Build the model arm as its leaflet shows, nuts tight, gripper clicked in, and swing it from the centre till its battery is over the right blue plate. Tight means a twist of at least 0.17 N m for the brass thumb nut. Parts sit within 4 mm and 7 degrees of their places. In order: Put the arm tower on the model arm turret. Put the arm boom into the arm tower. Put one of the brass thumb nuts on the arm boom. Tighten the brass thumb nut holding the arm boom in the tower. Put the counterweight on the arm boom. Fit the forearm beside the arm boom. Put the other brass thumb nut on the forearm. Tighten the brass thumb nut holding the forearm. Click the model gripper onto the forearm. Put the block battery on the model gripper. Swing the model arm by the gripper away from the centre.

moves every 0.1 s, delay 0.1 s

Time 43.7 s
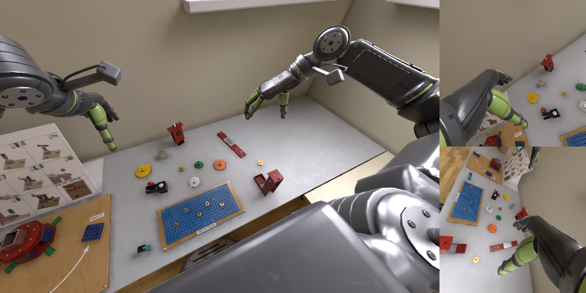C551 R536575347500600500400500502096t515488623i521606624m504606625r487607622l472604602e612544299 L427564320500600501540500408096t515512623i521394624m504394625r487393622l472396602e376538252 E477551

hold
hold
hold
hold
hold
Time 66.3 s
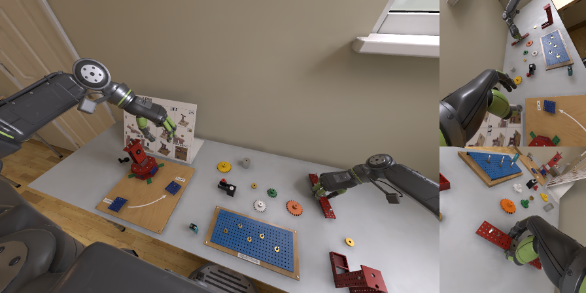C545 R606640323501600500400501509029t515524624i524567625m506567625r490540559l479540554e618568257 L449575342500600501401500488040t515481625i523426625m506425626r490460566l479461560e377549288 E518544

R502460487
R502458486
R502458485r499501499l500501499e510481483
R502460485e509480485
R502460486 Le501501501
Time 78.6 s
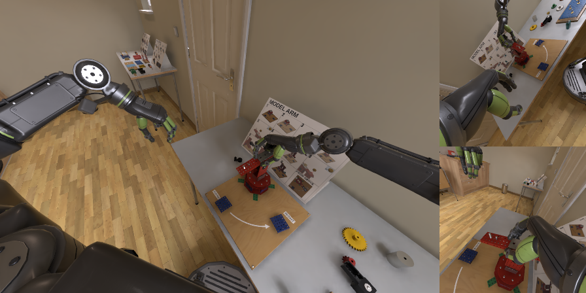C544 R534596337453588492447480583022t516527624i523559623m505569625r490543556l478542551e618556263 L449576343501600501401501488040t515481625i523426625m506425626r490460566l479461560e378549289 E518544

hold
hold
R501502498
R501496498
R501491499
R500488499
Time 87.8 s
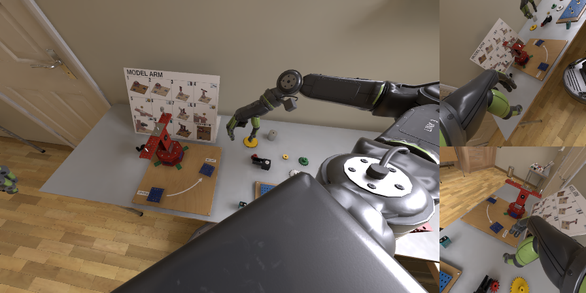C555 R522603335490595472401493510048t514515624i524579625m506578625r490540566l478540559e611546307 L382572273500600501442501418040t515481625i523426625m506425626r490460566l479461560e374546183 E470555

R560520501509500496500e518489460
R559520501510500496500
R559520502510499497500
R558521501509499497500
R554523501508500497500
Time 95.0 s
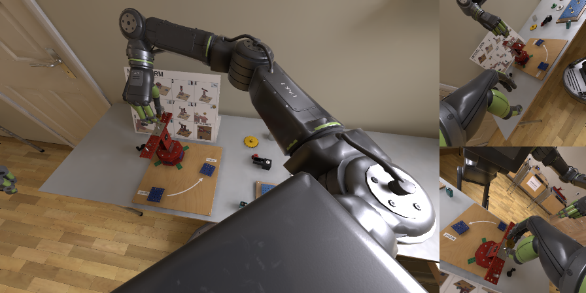C555 R446580338502600499487500401016t515528624i524560625m506558625r490542556l478541551e514540338 L382572272500600501442501418040t515481625i523426625m506425626r490460566l479461560e375545183 E470555

R502512501
R503503501
hold
hold
Rt502516496i499491497m500494498
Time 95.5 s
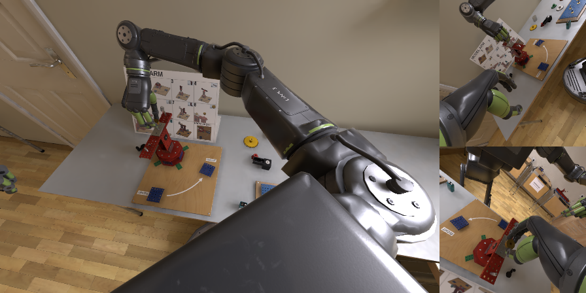C555 R444585338501600500489500401016t514528624i523560625m506559625r490542556l478541551e511543337 L382571272500600501442501418040t515481625i523426625m506425626r490460566l479461560e374545183 E470555

R501499499
R502499499
R503499499
R503499499
hold
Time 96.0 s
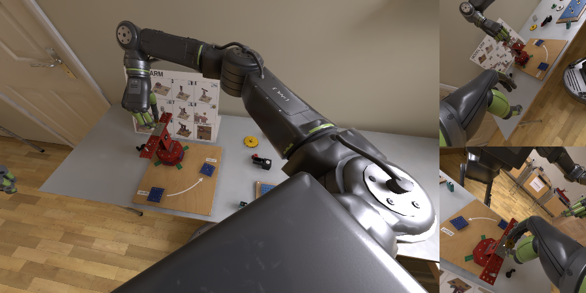C555 R444585338501600500489501401016t514528624i524560625m506559625r490542556l478541551e511543337 L382571272500600501442501418040t515481625i523426625m506425626r490460566l479461560e374545183 E470555

R502499499500499500500
hold
R502500499499500500500
R502502500498500501500t503516495
R502505500498500501500
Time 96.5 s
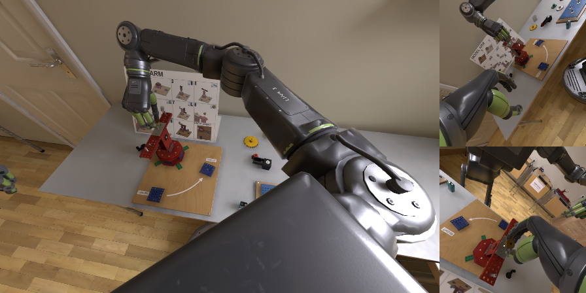C555 R445585338502600500490500401016t514528624i524560625m506559625r490542556l478541551e511543337 L382571272500600501442501418040t515481625i523426625m506425626r490460566l479461560e374546183 E470555

R502506500
R501505500
hold
hold
hold
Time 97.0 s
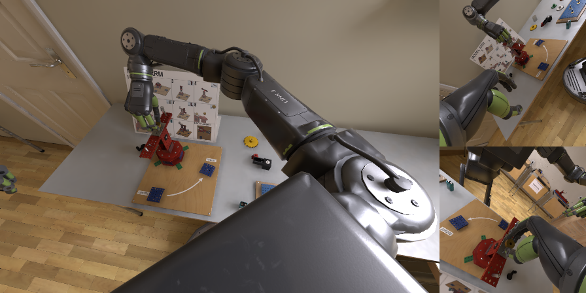C555 R445588338501600498490498401016t515529624i524560625m506559625r490542556l478541551e511545337 L382571272500600501442501418040t515481625i523426625m506425626r490460566l479461560e374545183 E470555

R502501499500501500500
R502503499
hold
R502500500
hold
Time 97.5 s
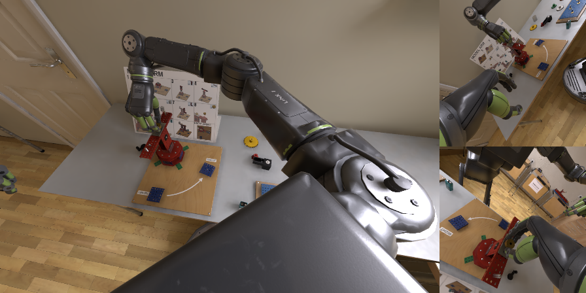C555 R445589338501600498489498401016t515529624i524560625m506559625r490542556l478541551e512546337 L382571272500600501442501418040t515481625i523426625m506425626r490460566l479461560e374545183 E470555

hold
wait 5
R503499500501503500500t501508498i499495498m500496498
R503500500502507501500t499500500i500499500m500499500
R503500500501513501500t500499500i499500500m500501500e516499507
R502499500500522500500t500501500i499500500m499500500
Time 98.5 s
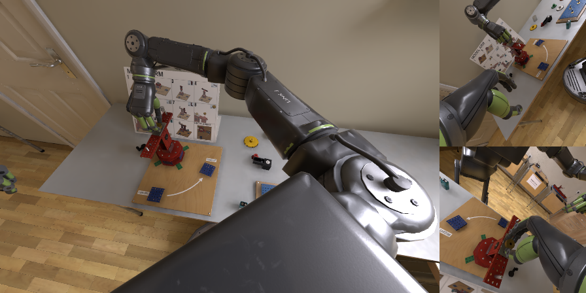C555 R445590338500600500482500402018t514527624i525561626m506559625r490542556l478541551e514546338 L382572272500600501442501418040t515481625i523426625m506425626r490460566l479461560e375546183 E470555

R502500500500535500500i500499500m500499500
R502500500500545500500e545499512
R502499500500547500500
R501499500500544501500t501503500m500497499
R501499499500538501500t502503499e529486502
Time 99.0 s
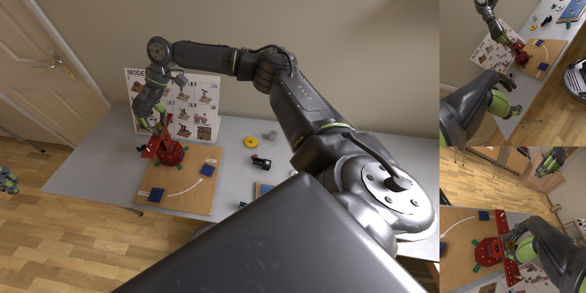C555 R445591338501600500421501438019t514527624i525560626m506561626r490542556l478541551e533546343 L382572272500600501442501418040t515481625i523426625m506425626r490460566l479461560e374546183 E470555

R501499499500533501500m500496498
R501499500500529500500t502503499
R501499500500526500500i500500499m500496498
R502499500500525501500m500496498
R502499499500525501500t501504499m500496498e504483498
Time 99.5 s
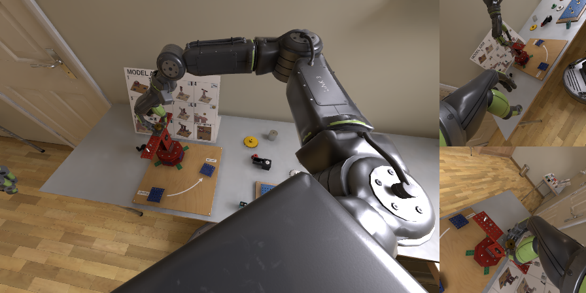C555 R445591338501600499400501491019t515527624i525561625m506560625r490542556l478541551e543537344 L382572272500600501442501418040t515481625i523426625m506425626r490460566l479461560e374546183 E470555

R502499499500525500500i498497500m500497499r500498510l501498509
R501499499500526500500t501510498i498494499m499495498r500498508l501498507
R501499500500529500500t501516496i498490497m499493497r500500503l500499503
R501499500500532500500t502518496m499492497r500500497l500500498e486488497
R501499500500537500500t502515496m500493497r500500497
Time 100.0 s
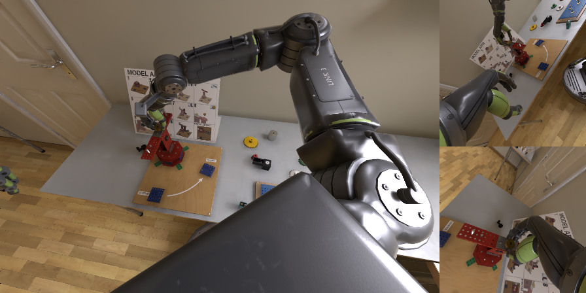C555 R445591338500600500409501541016t514528624i524560625m506559625r490541563l479540557e543530343 L382573272500600501442501418040t515481625i523426625m506425626r490460566l479461560e374546183 E470555

R502499499499542500500t503512497i498493498m500495498r500500497l501501498
R501499499500547500500t502508498i499495498m500496498l501501498e462490492
R501499500500551500500t502506499i499496499m500497499r500501497l500501498
R501499500500553500500t502505499i499496499m500498499e451495486
R502499499500554500500t502504500i499497500m500499500r499501500
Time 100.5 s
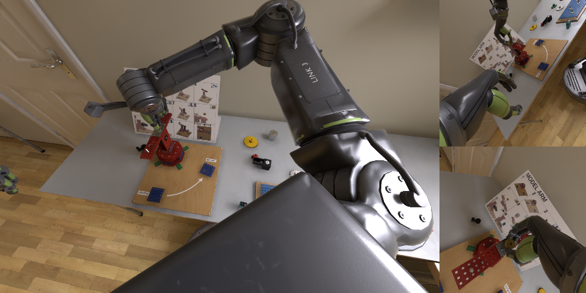C555 R445591339500600499471500596017t514528624i524560626m506559625r490541558l479541553e527525339 L382572272500600501442501418040t515481625i523426625m506425626r490460566l479461560e374546183 E470555

R502499499500554499500t502503500r500500502l500500501
R502499499499553499500i500497499r500500503l500499502e459508483
R502500499499553500500t502503499i500498499r500499503l500499503e462505481
R502499498500550500500t502502499r500499503
R502499498500531500500l501500502
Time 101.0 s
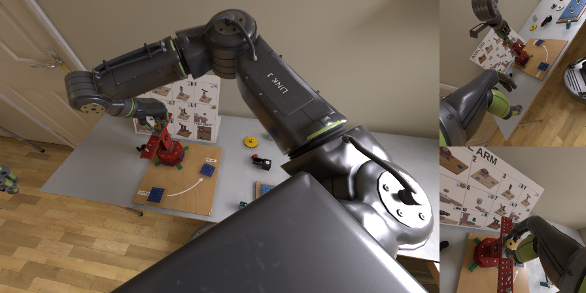C555 R445591339500600500565500576018t514527625i524560626m506560626r490541561l478540555e504527331 L382572272500600501442501418040t515481625i523426625m506425626r490460566l479461560e375546183 E470555

R502500499499511500500t501502500m500499500r500500502
Rl501500501
Rt502503500l500500501
R501499499
Rt501502500
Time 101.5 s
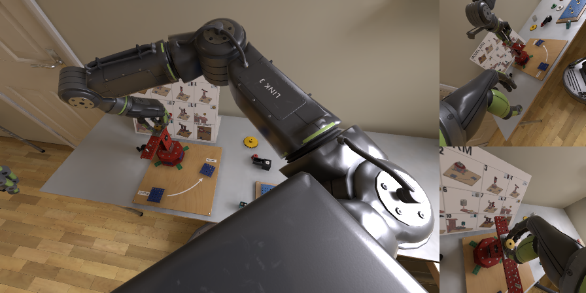C555 R445591339500600500578500563018t514526625i524560626m506560626r490541564l479540557e500529329 L382572272500600501442501418040t515481625i523426625m506425626r490460566l479461560e374546183 E470555

R501499499500499500500t500501500i500499500
R501499500t500499500i500501500m500501500
R501499500500497500500t500497500i500503500m500503500
R501499500500494500500t500495500i500505500m500505500
R501498500500478500500i500509500m500509500r500500501e509482500
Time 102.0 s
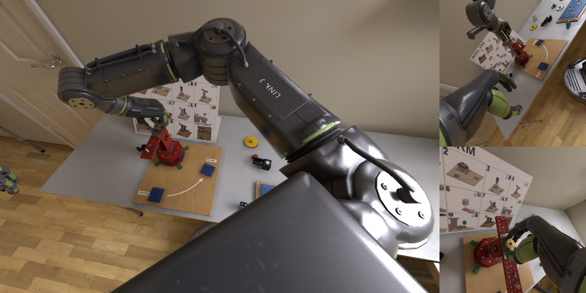C555 R445591339500600500575500566022t514524625i524562626m506562626r490541564l479540558e500529329 L382572272500600501442501418040t515481625i523426625m506425626r490460566l479461560e375546183 E470555

R502498500500458500500t501500500i499507500l500500501
R503498499500448500500i499503500r500500502
R502499499500446501500l500500501
R501499500500446501500t500501500
R501499500500445500500l501499501e545499516
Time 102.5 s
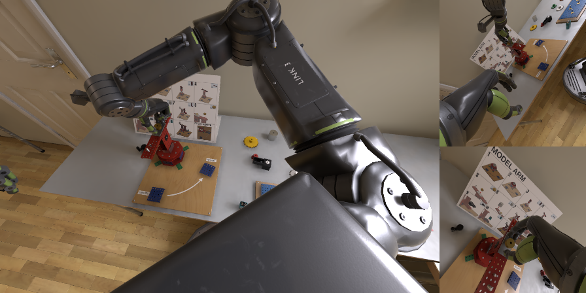C555 R445590339500600499502501600031t515523625i524569626m506570626r490541566l478540559e513521334 L382572273500600501442501418040t515481625i523426625m506425626r490460566l479461560e374546183 E470555

R501498500500445500500
R501498499500446501500e546508512
R501499499500451501500
R501499500500456501500
R501499501499459501500
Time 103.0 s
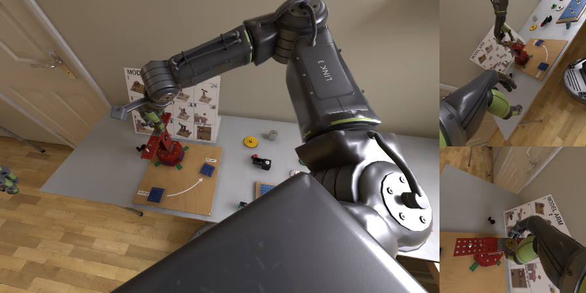C555 R445590338501600500418501557031t515524625i524569626m506570626r490541566l479539560e537524341 L382572272500600501442501418040t515481625i523426625m506425626r490460566l479461560e374546183 E470555

R501499501499462501500
R500498501500465501500
R501499500500466500500
R501499500500465500500
R502499500500462500500
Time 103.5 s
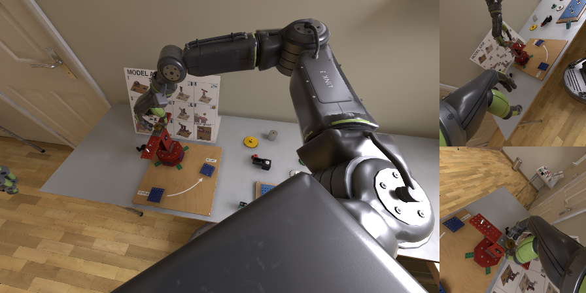C555 R445590338501600500400501491031t515524625i524569626m506570626r490541566l479539560e544533343 L382572272500600501442501418040t515481625i523426625m506425626r490460566l479461560e374546183 E470555

R502499499500458500500e480521501
R501500499500453500500
R501500499500447500500
R502499499500445500500e449508490
R502500499500445500500
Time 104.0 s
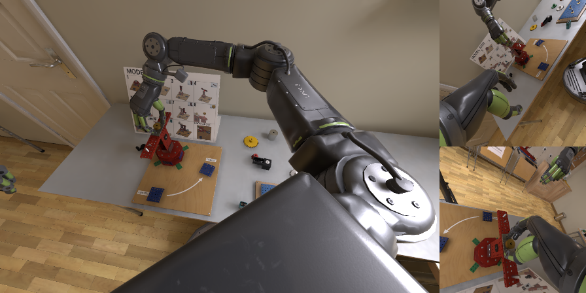C555 R445589338500600499443500418031t515524625i524569626m506570626r490541566l479539560e530543343 L382571272500600501442501418040t515481625i523426625m506425626r490460566l479461560e374546183 E470555

R502500500501445500500e441496478
R502500499501452500500
R502498499501473499500
R503499500501491499500
hold
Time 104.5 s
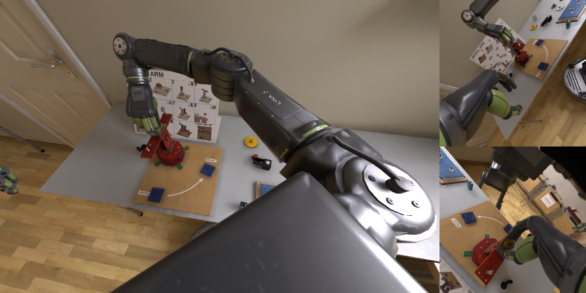C555 R445590338500600499516499401031t515524625i524569626m506570626r490541566l479539560e506544334 L382572272500600501442501418040t515481625i523426625m506425626r490460566l479461560e375546183 E470555

hold
hold
hold
R500500499
R500500499
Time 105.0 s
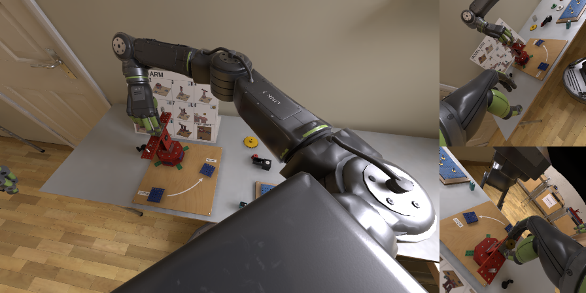C555 R445590338500600499516499401031t515524625i524569626m506570626r490541566l479539560e505543334 L382572272500600501442501418040t515481625i523426625m506425626r490460566l479461560e375546183 E470555

hold
hold
Rt500504500i500496500m500496500
Rt500507500i500493500m500494500
R501499499500502500500m500494499
R501499499500505500500t500507499i500496499
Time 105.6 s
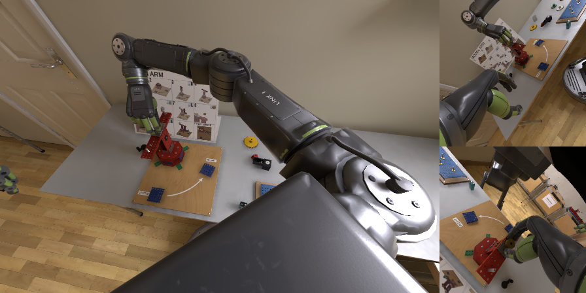C555 R445590338500600500515499401022t515528625i524564626m506565626r490541566l479539560e505544333 L382572272500600501442501418040t515481625i523426625m506425626r490460566l479461560e375546183 E470555

R502499499500512500500t501513496i499493497m500494497r500500497l500500498
R502499499500521500500t501510497i499495498m500496498l501500497e521498510
R502499500500535500500i499494499m500496499r500500497 Le500500501
R503499500500547500500t504510498i499494499m500496499r500500497l501500497
R503499500500551501500t506513497i499492498m499495499
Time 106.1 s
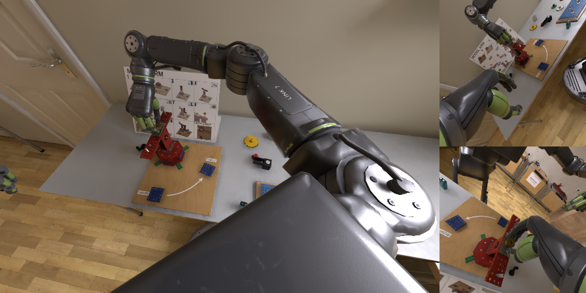C555 R445590338501600500473500404016t512531624i524563626m506562625r490541563l480539557e515543338 L382572272500600501442501418040t515481625i523426625m506425626r490460566l479461560e375546183 E470555

R502499500500550501500r500500497l500500498
R501499499499546501500t505510497i499494498m500497499r500500497l500500498
R501500499500541501500t504507498i499495498m500498499l500500498e532484502
R501499499500535501500t504505499i499496499m501500500r499501498l500501499
R501499499500530500500t503504499i499496499
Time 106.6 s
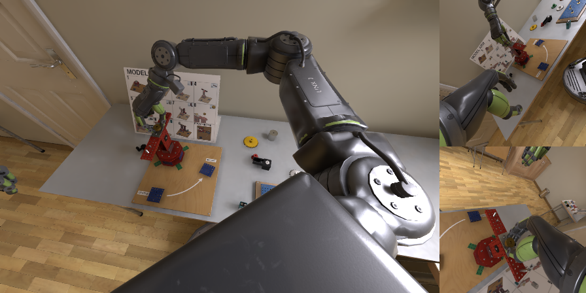C555 R444590338501600500410501457016t514531624i524563625m506561624r491540559l479539553e538538343 L382572272500600501442501418040t515481625i523426625m506425626r490460566l479461560e374545183 E470555

R501499499500527500500t503506499i499495499l500502500
R501500499500525501500m500499500r500501500
R501500500500525501500i499496499
R502499500500525500500t503506499m499500500r500500501e498477495
R501499499500525500500t503504499i499497499l500500501
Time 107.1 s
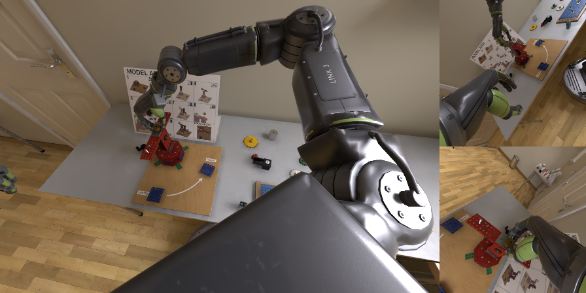C555 R444590338500600499400500506017t515530624i524563626m507562625r490542558l479541553e543528342 L382572272500600501442501418040t515481625i523426625m506425626r490460566l479461560e374546183 E470555

R501500499500527500500t502503499r500500502l500499502
R501500499500531500500i499497499m500501500r500500502
R502500500500535500500t502505499m500499500l501499502e482485493
R501500500500540500500t503509498i499495499m500497499l501500500
R501500500500545500500t503513497i499493498m500495498r500500498l500501498
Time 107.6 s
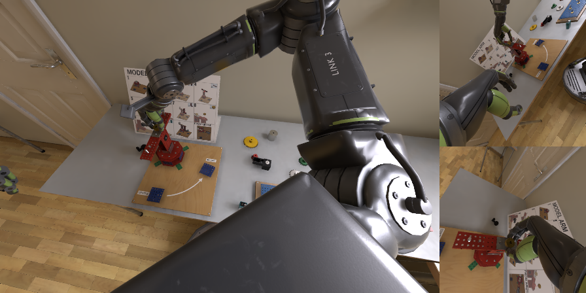C555 R445591339500600499420501559017t514530624i524563625m506562625r490541561l479540555e538518339 L382572272500600501442501418040t515481625i523426625m506425626r490460566l479461560e374545183 E470555

R501499500500549500500m500496498l500501498e458490488
R501500500500553499500t505512497i499495498r500501497l500501498
R502500499500554499500t506510498r500501497l500501498e452498483
R502500499500554500500t504508498i499495499m500498499
R502499500500554500500e458509483
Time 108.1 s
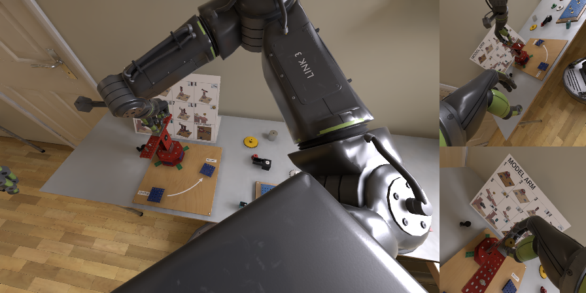C555 R445591339500600500501500600016t514530624i523563625m506561624r490542557l478541552e517514332 L382572272500600501442501418040t515481625i523426625m506425626r490460566l479461560e375546183 E470555

R502500499499550499500t505508498m500499500
R502500499499532499500t506503500i500497499m500501501
Rt504502500i500498499m500502501r500500502l501499502
Rt503501500m500502501r500499504l501498503
Rt503501500i500499500r500499505l501498504
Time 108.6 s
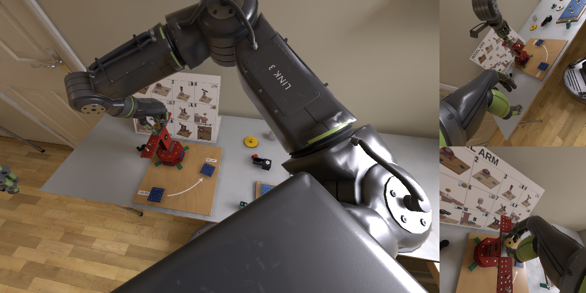C555 R445590339500600500556500583017t513530624i524563625m506561625r490542558l478541553e503518327 L382572273500600501442501418040t515481625i523426625m506425626r490460566l479461560e375546184 E470555

Rt502501500r500500502l500500502
Rt500501500r500500499l500501499
Rt500499500i500501500
R501500499500498500500t500497500i500504500m500503500r500500498
R501500499500492500500t500495500i500506500m500505500l500500499
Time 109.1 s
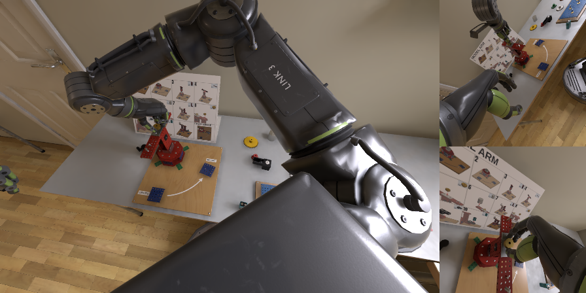C555 R445591339500600500556500583019t512528625i524563626m506562625r490541560l478541554e503518327 L382572273500600501442501418040t515481625i523426625m506425626r490460566l479461560e374546184 E470555

R501499500499473501500t502495500i500507500m500506500r500500502l500500502e517491506
R501498500499453501500t502497500i500507500l500499504
R502498500500445500500t502500500i500504500
R502498499500444500500i499500500r500500502l501499503e544496517
R501498499500443501500i500498500l501499502
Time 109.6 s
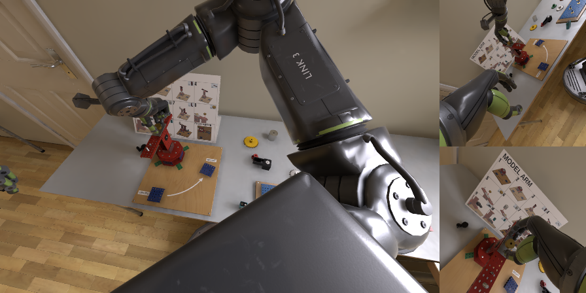C555 R445590339500600499488501599031t514524625i524571625m506569625r490541561l478540557e515515332 L382572273500600501442501418040t515481625i523426625m506425626r490460566l479461560e374546183 E470555

R500498499500444501500r500500502l500500502e546507515
R501499499500450501500r500500502l500500501
R501498499500456501500l500500501e529505506
R501498500500460501500r500500502
R500497500500464501500r500499501
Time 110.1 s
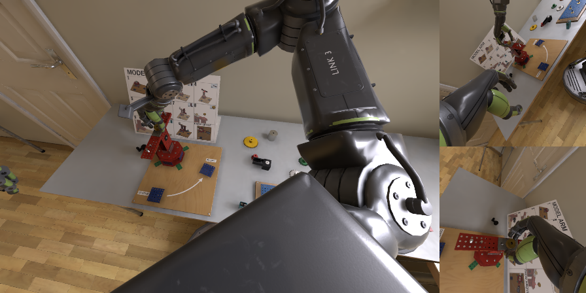C555 R444590338501600499412501548030t515524625i524569625m506569625r490541564l479539559e537517338 L382572272500600501442501418040t515481625i523426625m506425626r490460566l479461560e374546183 E470555

R501499500500467501500r500499501
R501499501500468501500e506519506
R502499501500468500500
R501499500500465500500
R502499499500461500500
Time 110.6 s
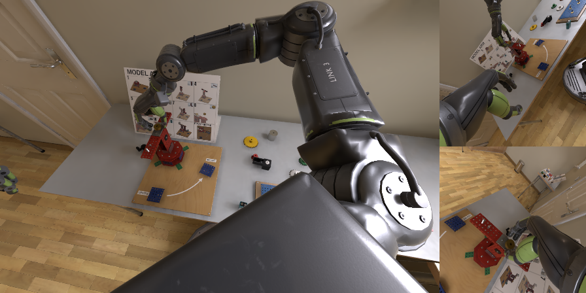C555 R444590338501600500401501487030t515524625i524569625m506569625r490540566l479539560e542526342 L382572272500600501442501418040t515481625i523426625m506425626r490460566l479461560e374546183 E470555

R502500499500456500500e478527503
R501500500500451500500
R501499500500447500500
R502499499500445500500e448511488
R502500499501444500500
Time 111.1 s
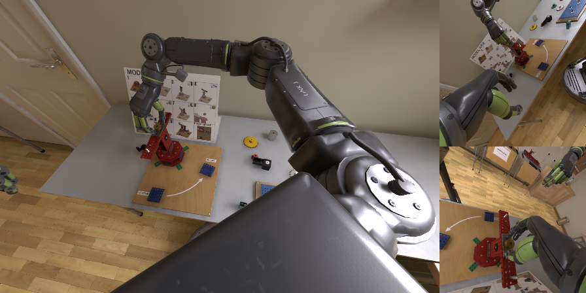C555 R444590338501600499448499414030t515524625i524569625m506569625r490540566l479539560e528541342 L382572272500600501442501418040t515481625i523426625m506425626r490460566l479461560e374545183 E470555

R502501499501443500500
R502500499501458500500e451499479
R502499499501481499500
R503499500501495499500
hold
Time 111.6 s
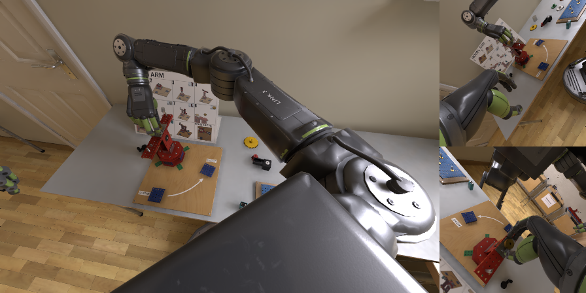C555 R445591338500600499516499401030t515524625i524569625m506569625r490540566l479539560e505543334 L383573272500600501442501418040t515481625i523426625m506425626r490460566l479461560e375546183 E470555

R502499500t500502500i500499500m500499500
Rt500506500i500495500m500495500
R501500499501501500500
R502500499500502500500t500505500i500495500m500495500
R503500500500503500500t501505498m500498499
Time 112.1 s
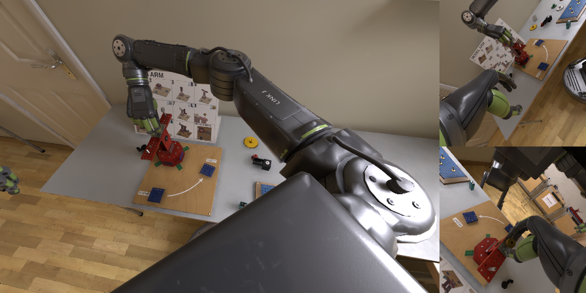C555 R445591338501600500515500401021t515529625i524565625m506565625r490540566l479539560e505543334 L382573272500600501442501418040t515481625i523426625m506425626r490460566l479461560e375546183 E470555

R502499500500509500500t502516495i499494498m500493497r500500498l500500498
R502499499500517500500t503525491i498490496m500489495r500500497l501500497
R502499499500529500500t503523492e528500514
R501499499500543500500t506524492r500500497l501501497
R502498500500551501500t508520493r500500497e553494517
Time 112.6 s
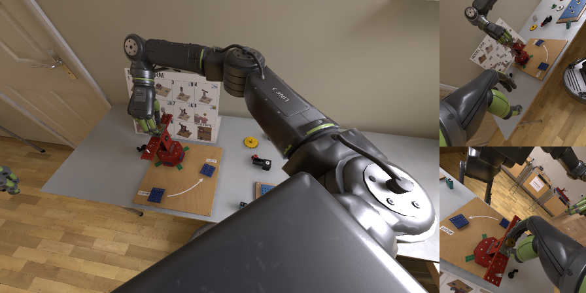C555 R445592338501600500480500402015t510533623i524562625m507562624r490540563l479539557e513543338 L382573272500600501442501418040t515481625i523426625m506425626r490460566l479461560e375546183 E470555

R502498500500552501500t511517495i499492498m499492498l500500498
R502498499499548501500t512514496i499493498m499493497r500500497l500500498
R501499499499543501500t511512497i498492498l500500498e534484503
R500499499500537500500t507508498i498495499m500497499r499501497l500501498
R500499499500532500500t504505499i499497499m500501501l500501498
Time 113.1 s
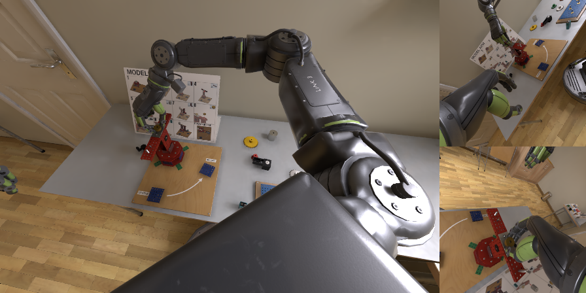C555 R445591338501600499412500453015t515532624i524564625m506560624r491540559l479540553e537537343 L382572272500600501442501418040t515481625i523426625m506425626r490460566l479461560e374546183 E470555

R501499498500528501500t503506498i499494498
R501499498500526501500r500501499l500501499
R501499499500524500500i499495499r500502499e500473493
R501499499500524500500t504511498i499494499m500497499
R501499499501525500500t504515496i499492498m500495498
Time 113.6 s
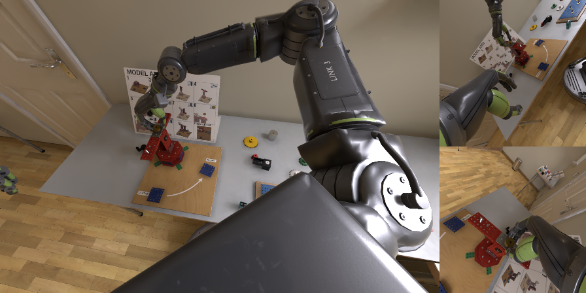C555 R445591338501600498400501502017t515531624i524564625m506562625r490542556l478541551e542525341 L382572272500600501442501418040t515481625i523426625m506425626r490460566l479461560e374545183 E470555

R501499499501526500500t504516495i499491497
R501500499501529500500t504513496i499493498m500497498
R501500499500532500500t504510497i499494498m500498499
R500500499500537500500t504507498i499495499m500499499
R500500500501543499500e467487489
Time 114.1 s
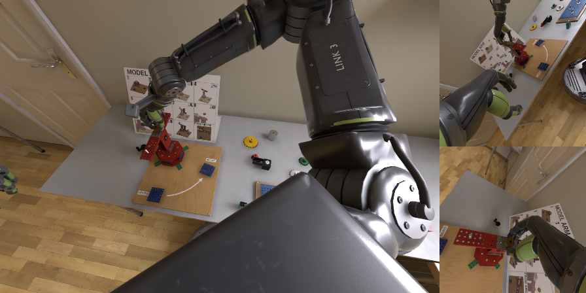C555 R445591338500600498416501554015t515532624i524564625m506561624r490543556l478542551e537512336 L382572272500600501442501418040t515481625i523426625m506425626r490460566l479461560e374546183 E470555

R501500500501548499500
R501500501501552499500t505511497i499494498m499494498e458503490
R502499501501554499500t506514496m499490496e459519496
R503499501501555499500t504514496m499492498
R503500501501554500500t504517495i499495499m499490496
